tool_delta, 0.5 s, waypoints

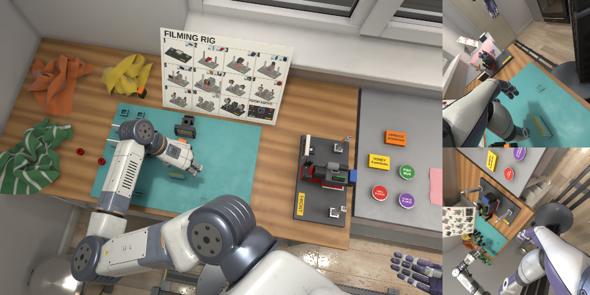R 456 861 -13, -94 -4 33, 4 97 24, 96, tips 15 -12 123, 21 106 124, 4 106 125, -13 107 122, -28 104 102. L -126 1008 264, 1 100 -1, -96 1 28, 71, tips 15 -4 124, 24 -90 126, 6 -90 125, -10 -40 66, -21 -39 60. Base. Camera 1139, 0 95 31, 100 0 0

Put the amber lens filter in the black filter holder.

R500500500 L507527531499500489499t500500500i500500500m500500500r500500500l500500500
